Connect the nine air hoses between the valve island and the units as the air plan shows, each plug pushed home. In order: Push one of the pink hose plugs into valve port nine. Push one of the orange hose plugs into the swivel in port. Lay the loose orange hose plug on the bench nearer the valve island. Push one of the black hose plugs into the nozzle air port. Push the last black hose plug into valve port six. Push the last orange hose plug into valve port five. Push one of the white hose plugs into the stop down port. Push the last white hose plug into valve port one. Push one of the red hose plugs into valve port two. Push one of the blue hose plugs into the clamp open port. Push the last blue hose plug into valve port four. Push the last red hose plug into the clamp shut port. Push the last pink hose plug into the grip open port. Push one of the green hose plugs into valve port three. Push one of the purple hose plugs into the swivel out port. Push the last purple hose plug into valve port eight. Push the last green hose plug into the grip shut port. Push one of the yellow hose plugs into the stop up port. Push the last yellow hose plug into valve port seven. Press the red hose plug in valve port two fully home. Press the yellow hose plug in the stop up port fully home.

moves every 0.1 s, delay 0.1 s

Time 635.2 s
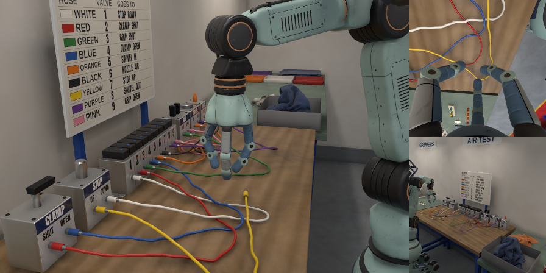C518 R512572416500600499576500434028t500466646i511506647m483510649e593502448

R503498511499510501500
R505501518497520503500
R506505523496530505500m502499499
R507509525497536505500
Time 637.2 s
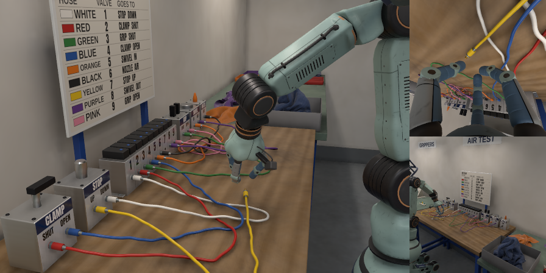C518 R523600466497589545400497499021t500466646i510506646m491505646e599501449

R502515508
R501508502501501500500
hold
R500500500500500500500
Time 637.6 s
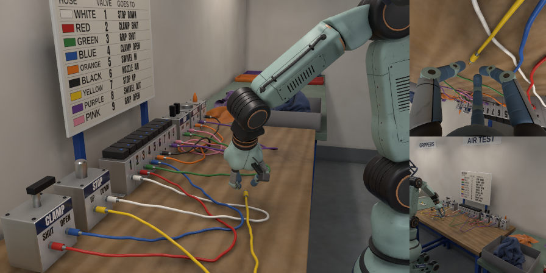C518 R523604468499589546400497505021t500466646i510506646m491505646e596501448

hold
hold
hold
R500510502502502500500
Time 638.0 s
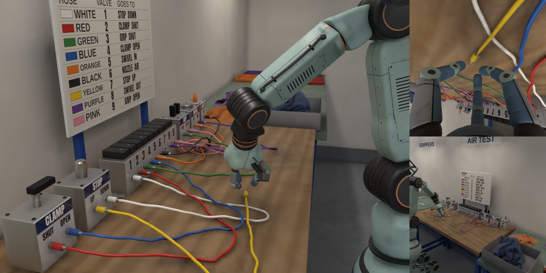C518 R523604468499589546400497505021t500466646i510506646m491505646e596501448

R500519505503503500500
R499519504502502500500
R500514502
R500508500
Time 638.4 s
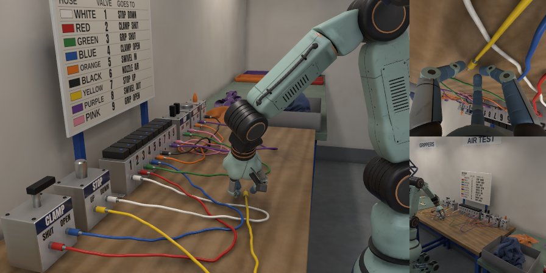C518 R523611470501587549400497508021t500466646i510506646m491505646e590502448

R500504500
R500502500
Ri501501501
Ri503501502
Ri504501503
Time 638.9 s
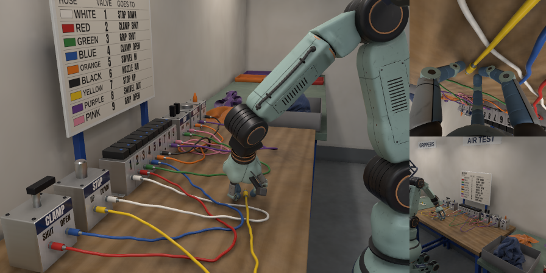C518 R523612470501587549400496508020t500466646i509505646m491505646e589503448

Rt500505500i500500501
R500502500t500511500
R500503501t500512500
R500503501t500512500
R500505501t500512500
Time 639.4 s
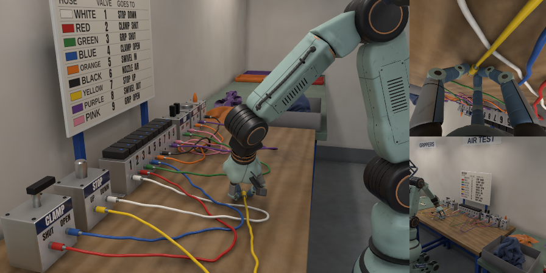C518 R523613470501587549400497508011t500477647i507505646m491505646e589503448

R500507500i502500501
R499508500t500510495i488491492m514492491
Rt500519488i476483480m527484479
Rt500526483i469479470m533480469
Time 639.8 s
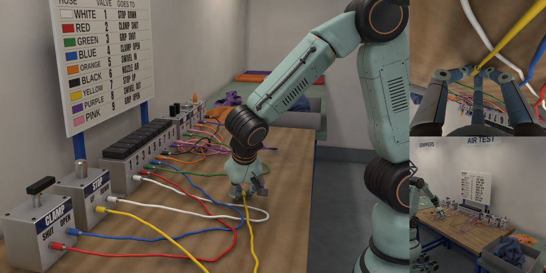C518 R524613470502587549400498508006t500481646i505505645m494504645e588503448

Rt500527484i470480470
Rt500527484i469480469m532481469
hold
hold
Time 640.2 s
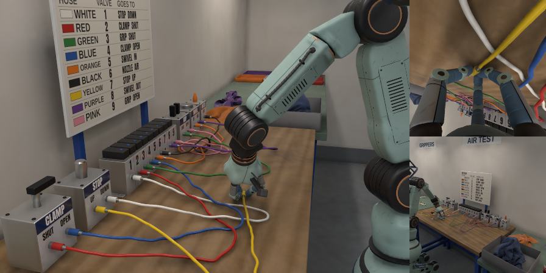C518 R524613470502587549400498507005t500482644i504505645m495504645e588503447

R497499501
R496491503
R494476509500498501500t500524486i471481472m530482472
R491464515500494500500t500519490i477484480m524485480
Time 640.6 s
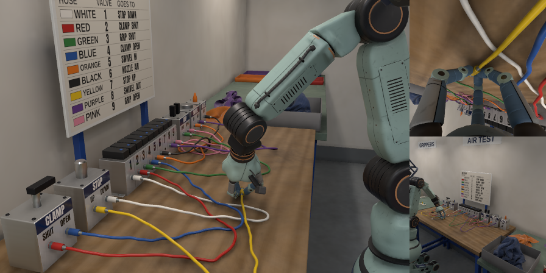C518 R522608471500587549400497506005t500482644i504505645m495504645e591502448

R486464522500488500500t500518491i478485481
R482469529500482500500
R482475531500480500500t500522489i474483477m527484477
R482480530501480500500t500525486i472481473m529482473
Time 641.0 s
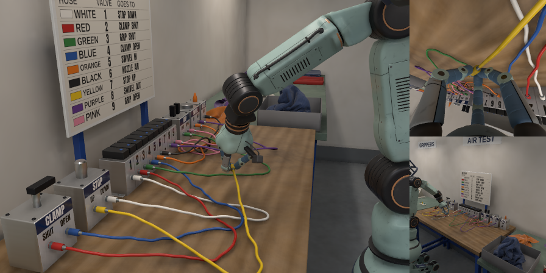C518 R515595483489588547402497483005t500482645i505505645m495504645e599501447

R482486529501480499500t500527483i469480468m532481468
R483489528501480500500
R484492526501481500500i469480469
R486494524500483500500t500526484
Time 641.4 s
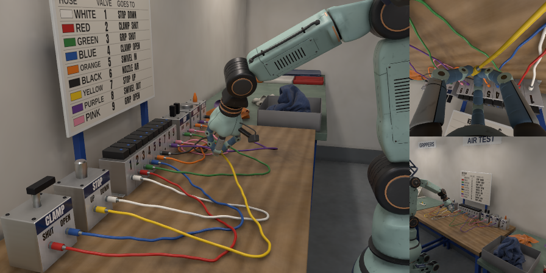C518 R507590494477588542411498455005t500483644i504505645m495504645e598501446

R485496523500484500500t500524486i471481472m530482471
R486497523501484500500t500518491i477484480m524485480
R487498522501484500500i478484481
R487499522501485500500
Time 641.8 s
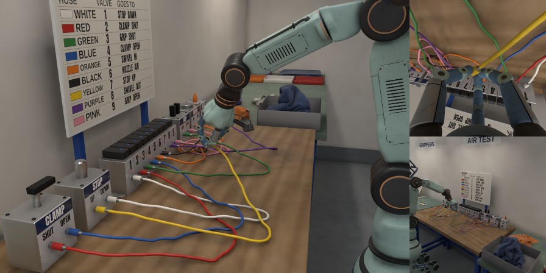C518 R501588504468588535424499435005t500482645i505505645m495504645e593502447

R487500522501486500500
R487501522500486500500
R487502522500485500500
R486503523501485500500
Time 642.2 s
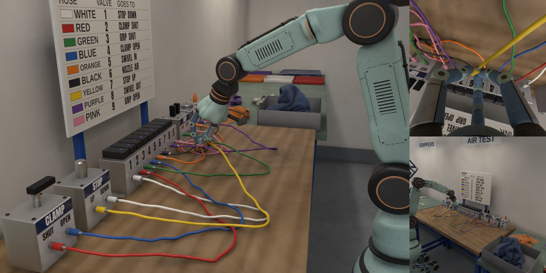C518 R495588513461588528440499420005t500482645i505505645m495504645e587504451

R485505525501484500500
R483509526501484500500
R480514529501483500500
R479519530501483500500t500520489i476484478m525485478
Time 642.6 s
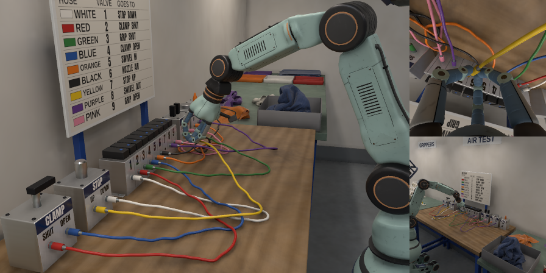C518 R487592525456588518461500408005t500482645i505505645m495504645e577509460

R480525525500488500500t500523487i473482474m528483474
R484527518500493500500t500526485i470480471m531481470
R490522510t500527484i469480469m532481468
R495514504t500524486i471481472m530482472
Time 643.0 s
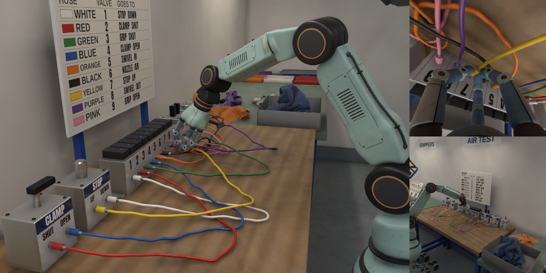C518 R480603533455588512473500404005t500482645i504505645m495504645e568516470

R498506501t500519490i477484480m524485479
R499502500m524485480
hold
Rt500519490
hold
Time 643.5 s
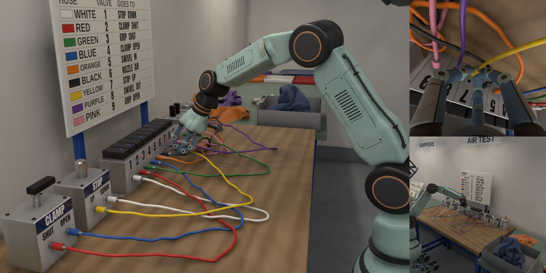C518 R479604533455588513473500404005t500482645i504505645m494504645e567517471

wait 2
R495499499501498501500
R491497497501496502500
R490498498
R491499500500498501500
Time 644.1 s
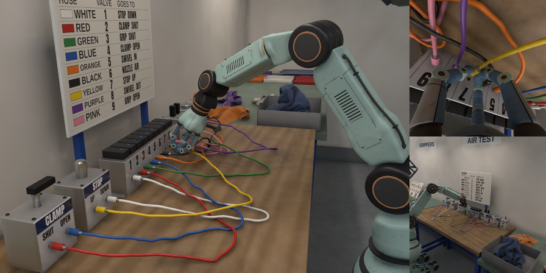C518 R477603532453587512476500403005t500482645i504505645m494504645e566517471

R493500500
R495501500
R496501500
R495502501
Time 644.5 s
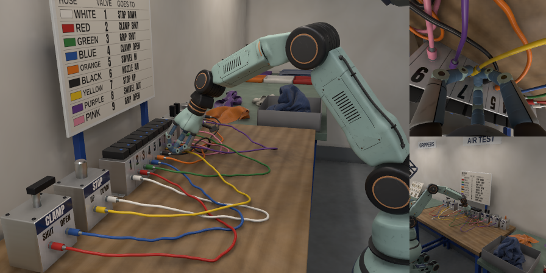C518 R474604532452587511477500403005t500482645i504505645m494504645e565518472

R495501501
R496501501
R496501501t500521488i474482476m527484476
Rt500524486i471481472m530482472
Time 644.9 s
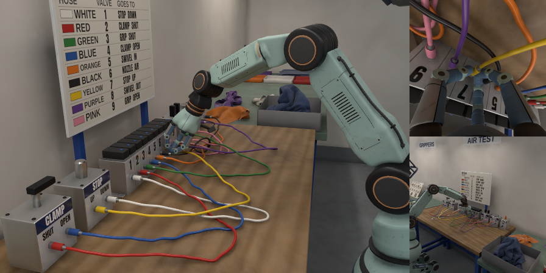C518 R473604533452587511477500403005t500482645i505505645m495504645e564519472

Rt500527484i469479468m532481468
hold
hold
R496501501t500526484
R495501502
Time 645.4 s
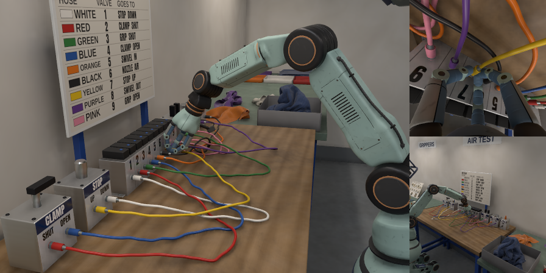C518 R473604533452587511477500403005t500483645i504505645m495504645e564519472

hold
hold
R494500502
R490500503
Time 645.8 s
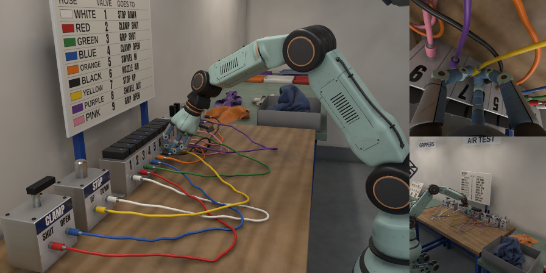C518 R472604533452587511477500403004t500483644i505505645m495504645e563520473

R488500503
R487501503
R487501503
R487502504
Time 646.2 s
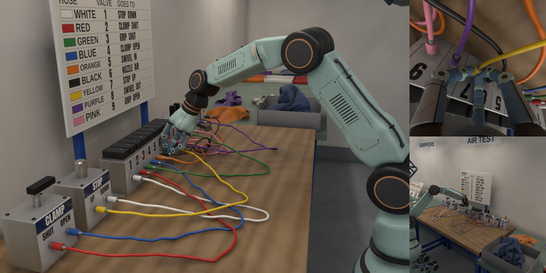C518 R470603534452587511477500403004t500483644i508505646m499504644e562521474

hold
R490503503500500500500i464479466m526480471
R493503502
R495503501
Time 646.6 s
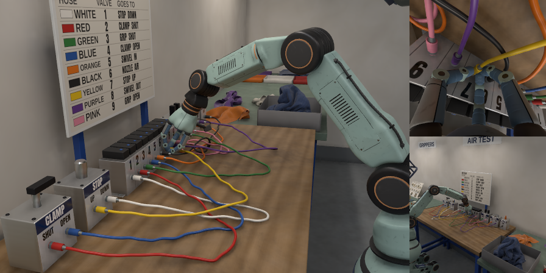C518 R470603534451587512478501402005t500484643i509506647m500505644e562521474

R496503500
Rm526480470
hold
hold
R497503500
R498503500
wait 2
Rt500492499i499498499m492505504
Rt500487498i502500500m488507506
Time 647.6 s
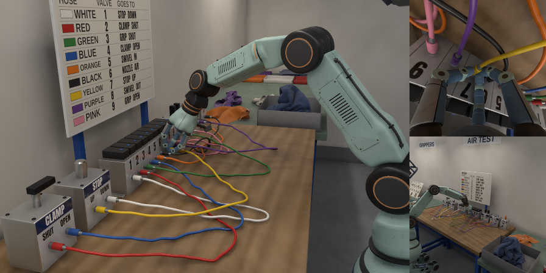C518 R470603534451587512478501403005t500484643i509506647m500504644e562521473

R498502500t500488497m484510507
Rt500484499m482513508
Rt500495501m481512507
Rt500500503i498498499m480510507
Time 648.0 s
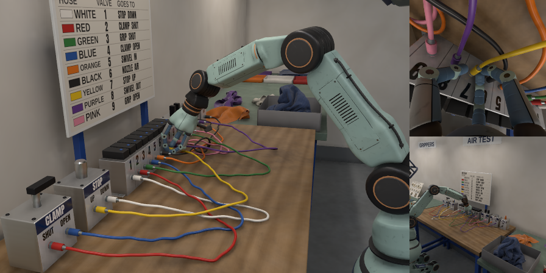C518 R470603534451587511478500402021t500467641i511507647m497509647e563521473

Rt500507504i497497499m480506506
Rt500505502i497496498m480502505
Rt500502500i497496498m480499504
Ri497495498m481497503
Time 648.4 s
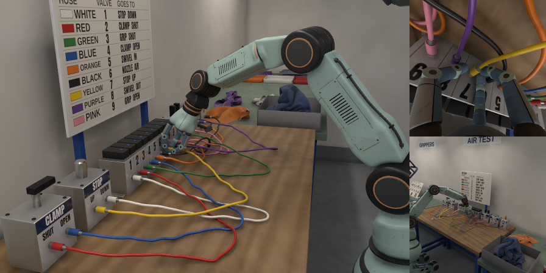C518 R470604533451587511478500402017t500472644i510506647m495509648e563520473

Ri498496498m481495502
Ri499497499m481495503
R497499502i499499499m488501503
R499493502i499500500m495500502
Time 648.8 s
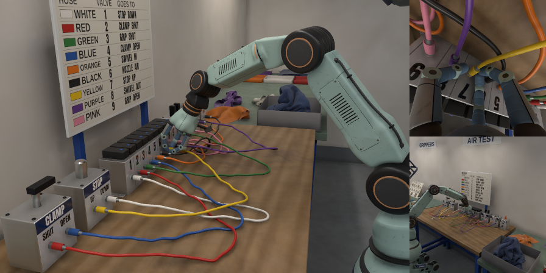C518 R470604533451587511479500402015t500472644i509504646m495506645e563520473

R502485501t500499500i501501500m499502501
R509472498t500497500i502501500m496503501
R518462495t500494501i504502500m495504501
R527460491t500488501i519511500m479510500
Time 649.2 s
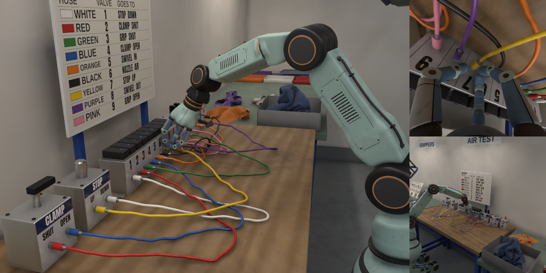C518 R473595532452587511478500402019t500470644i511505646m493509646e568516470

R532462489t500491502i518511500m479509500
R536466489t500497502m482506500
R538470489t500504501
R536474489t500506500
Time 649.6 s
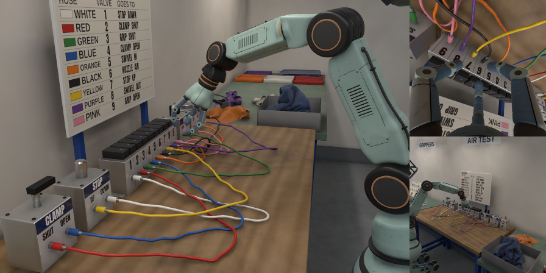C518 R487579528451587512478501403052t500461646i528516646m473517646e580507460

R531477490t500504500
R520482494
R510487497
R503494499
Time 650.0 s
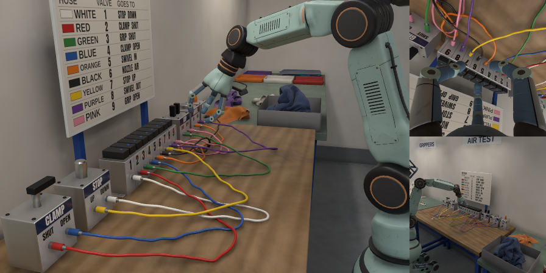C518 R499570525451587512478501403052t500466646i529517646m471517646e587504453

hold
hold
Ri490495500m509494500
Ri492496502m508495502
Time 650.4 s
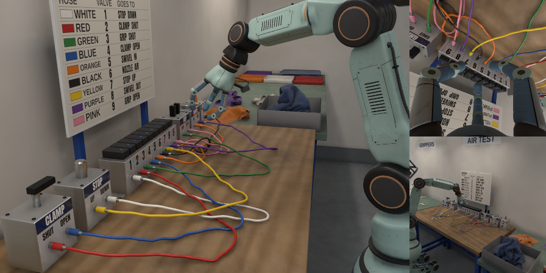C518 R499569524452587511478500403049t500466646i528516646m472516647e587504453

Ri492495502m508495502
Ri491495501m508495502
Ri489494499m510494500
Ri490494498m512493498
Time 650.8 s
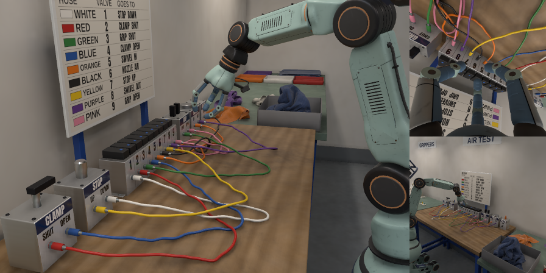C518 R499569524452587511478500403033t500466646i517510648m482510649e587504453

hold
Ri497498499
hold
hold
R497498494
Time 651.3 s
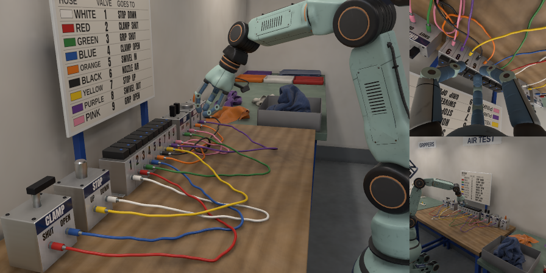C518 R499569524452587511478500403021t500466646i510506647m491505647e587504453

R491497487
R481503476
R471511468500501500500
R466518463
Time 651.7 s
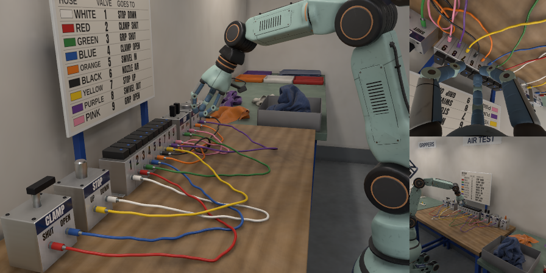C518 R493570517452587512477501403021t500466646i510506647m491505647e587504452

R464522462500501501500
R463524463
R464525464499501501500
R465526464499502501500
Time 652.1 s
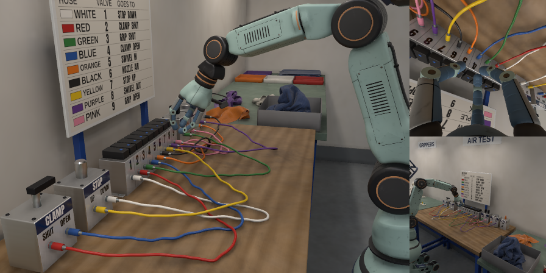C518 R478579501452587513476501403021t500466646i510506647m491505647e581506453

R466527465
R469527469500501501500
R474525475
R484519484
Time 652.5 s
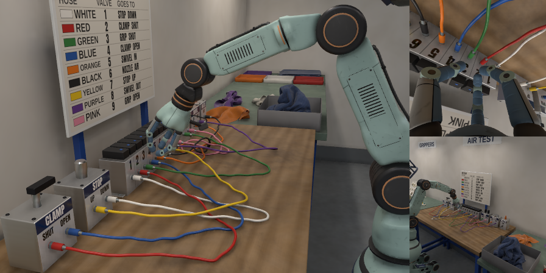C518 R464591487452587514473500404021t500466646i510506647m491505647e571510454

R492514491
hold
R499502499
hold
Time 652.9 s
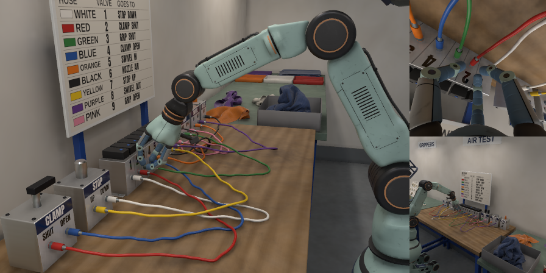C518 R460596483451586514473500404021t500466646i510506647m491505647e569511454

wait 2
R502505499499500498500
R504509498499501495500
R504511497498502494500
R504511496498501494500
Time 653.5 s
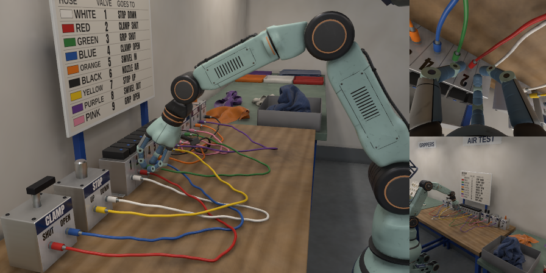C518 R461599483456589513472500404021t500466646i510506647m491505647e567512454

R502511498
R501511499
R500509500
R500506500
